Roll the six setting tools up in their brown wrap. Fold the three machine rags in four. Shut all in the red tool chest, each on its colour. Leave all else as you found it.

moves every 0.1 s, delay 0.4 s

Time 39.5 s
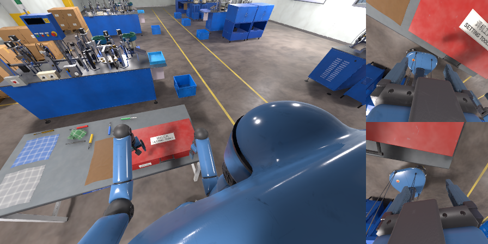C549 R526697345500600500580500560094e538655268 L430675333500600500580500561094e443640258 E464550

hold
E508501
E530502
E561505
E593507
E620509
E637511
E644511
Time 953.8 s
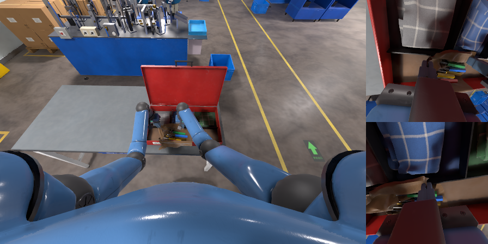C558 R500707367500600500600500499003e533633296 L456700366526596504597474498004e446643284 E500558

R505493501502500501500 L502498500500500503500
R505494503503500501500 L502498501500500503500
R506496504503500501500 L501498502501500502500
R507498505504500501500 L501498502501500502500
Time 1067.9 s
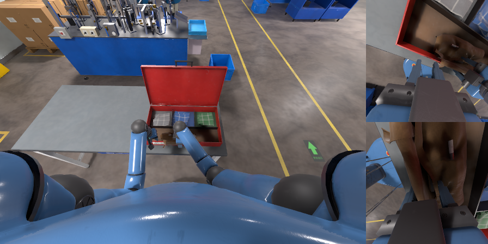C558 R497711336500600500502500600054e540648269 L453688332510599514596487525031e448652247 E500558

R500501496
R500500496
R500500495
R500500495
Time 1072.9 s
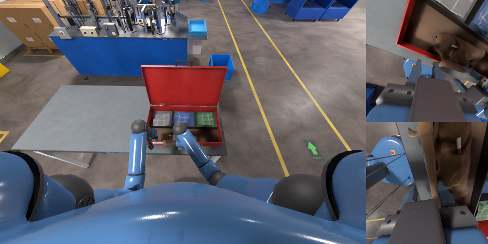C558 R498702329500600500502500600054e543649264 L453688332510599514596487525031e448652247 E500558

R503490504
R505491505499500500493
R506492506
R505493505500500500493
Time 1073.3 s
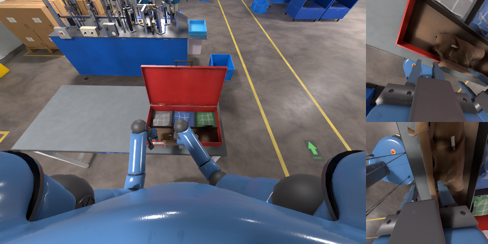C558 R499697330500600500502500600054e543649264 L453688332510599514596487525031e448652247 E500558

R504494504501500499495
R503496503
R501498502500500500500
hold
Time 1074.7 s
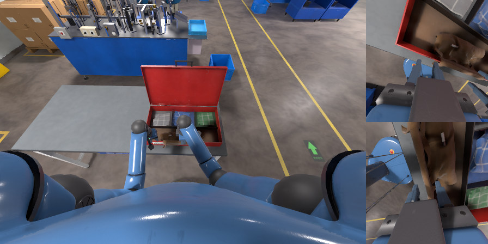C558 R503691333500600502506498600043e543649266 L454688332510599513596487523031e448652246 E500558

R505497495508513503500 L505500495501506502500
R505497495508513502494 L505500495501505502500
R506497495508513502505 L505500496500505501500
R506498495508513503500 L504499496500506501504
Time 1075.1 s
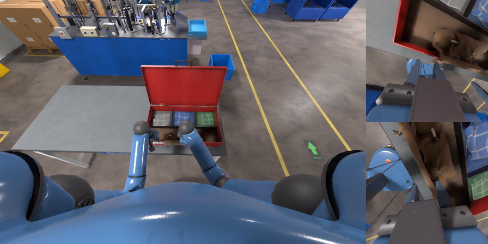C558 R505689331498599514525487596046e547651259 L456688330508599514598490515035e448652245 E500558

R505499495508514503500 L504499497501506502500
R505499495508513503500 L504500497501505502500
R506499495509512505500 L504501497500505502500
R506500496509511507503 L504500497500505502497
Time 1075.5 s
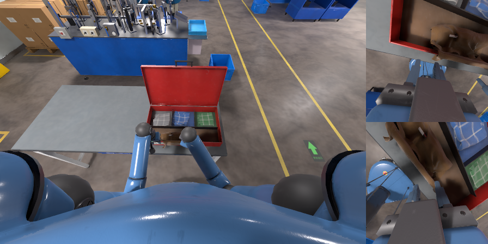C558 R508688329498596526545477587040e552652251 L458688328507599514599492507035e448652243 E500558

R506501496509510507500 L504500497500504501500
R506501495510510507496 L504501497500504501500
R505502495510510508500 L504501497500505502500
R505503495510510508495 L503501497500505502500
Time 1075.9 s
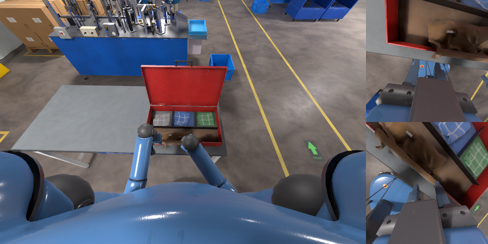C558 R510688326498592539563471572044e558652243 L460688327505599514600495498039e448652242 E500558

R506503496510510507500 L503501498500504501500
R506503497510510507500 L504502498500504501500
R506504497509510508500 L504502498500505502500
R506505497509510508500 L503501498500505502500
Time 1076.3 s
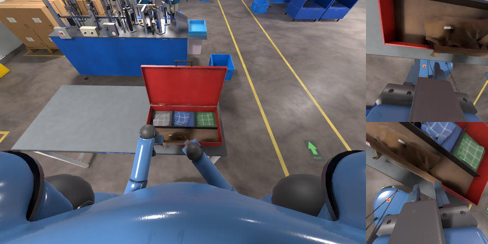C558 R512689324495585553576469557038e565651234 L462689325503599514600498491036e448652241 E500558

R505505498510510507500 L503502498500504501500
R506505498510510507500 L503502499500504501500
R506505498510510507500 L503502500500505502500
R506505499510510508500 L503502500500505502500
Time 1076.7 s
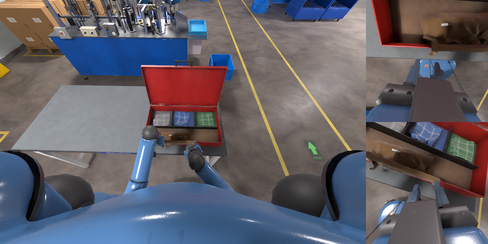C558 R515690323495575565588472539038e573649228 L463689324502599514599500484036e447652240 E500558

R505506501510509509500 L504503500500504501500
R504507501511508509500 L504503500500503500500
R504509501511507509500 L503503500500503500500
R505510501511506509500 L503504500500504500500
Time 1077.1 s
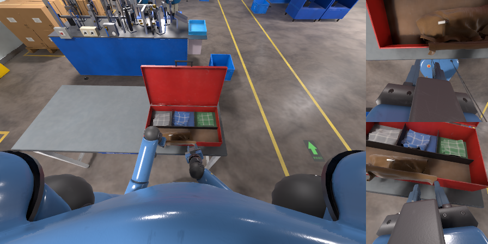C558 R517693322498564577595478521038e579647226 L465690324500599514597503477036e447652240 E500558

R504509501510505508500 L503504499500503501500
R503509501509505507500 L503504499500503501500
R503507501507505506500 L502503500
R502505500505503505500 L501502500500501500500
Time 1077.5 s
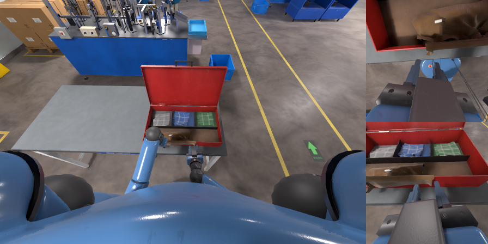C558 R519697323500550586599489507038e582646226 L466692324500599513596503472036e447652240 E500558

L500501500
R500501500
L500500500
hold
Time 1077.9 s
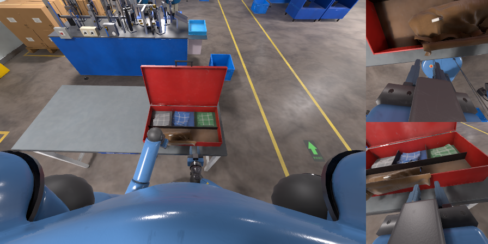C558 R521700323501539592600499499038e582647228 L467693324500599513595504468036e447652240 E500558

R500500500
R499503501 L500505501
R498507502501501500500 L499510501
R498509504 L498514501500501500500
R497509506 L498517502
R497508507 L499518501
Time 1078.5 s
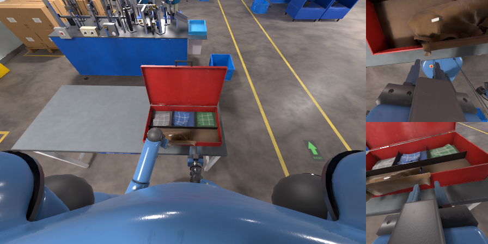C558 R521701323501538592600500499038e582647229 L467694324500599513595504468036e447652240 E500558

R498506507 L499518501501500500500
R499504506 L500517501
R500503505 L500515501
R501502504 L500512501
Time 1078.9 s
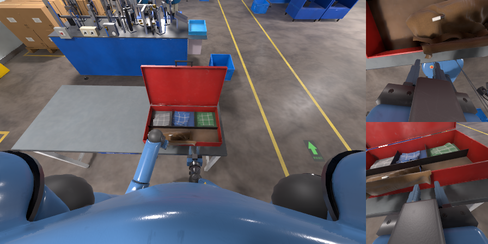C558 R520704325502537593600500498038e579648230 L467700325500599513594504467036e447652240 E500558

R501501503 L500508500
R500500502 L500504500
hold
hold
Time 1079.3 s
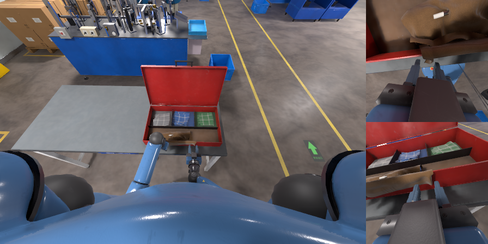C558 R519707328502537593600500498038e576649231 L467708325500599514594505467036e447652239 E500558

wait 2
L500501501500500500496
L500502502500499500493
L500502502
L500502502
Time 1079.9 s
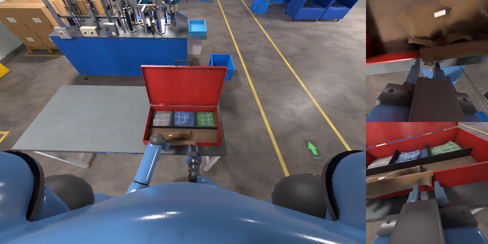C558 R519707329502537593600500498038e575649231 L466710325500599514594505467036e447652239 E500558

hold
hold
hold
hold
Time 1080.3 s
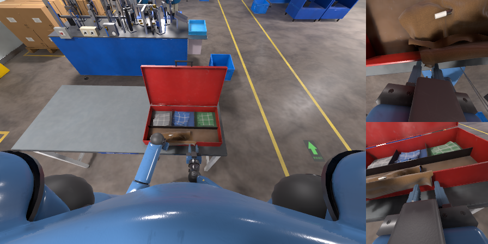C558 R519707329502537593600500498038e575649231 L466711326500599514595505468029e447652240 E500558

hold
L500500500499500500493
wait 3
L500500500500500500493
hold
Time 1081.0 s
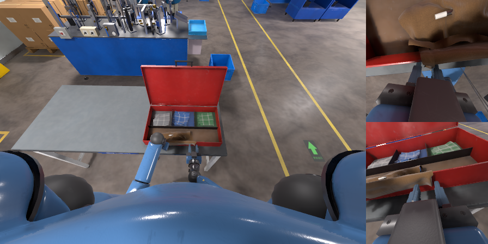C558 R519707329502537593600500498038e575649231 L466711326500599513595504468029e447652240 E500558

hold
hold
hold
hold
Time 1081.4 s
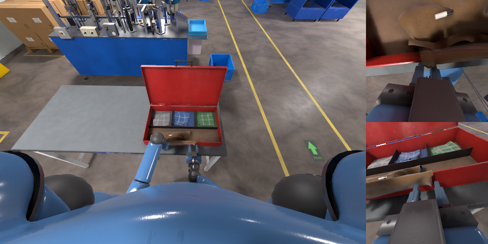C558 R519707329502537593600500498038e575649231 L466711326500599513595504468019e447652240 E500558

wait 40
L500500500500500500493
hold
hold
hold
L500499500500500500496
hold
hold
hold
L500500500500500500497
hold
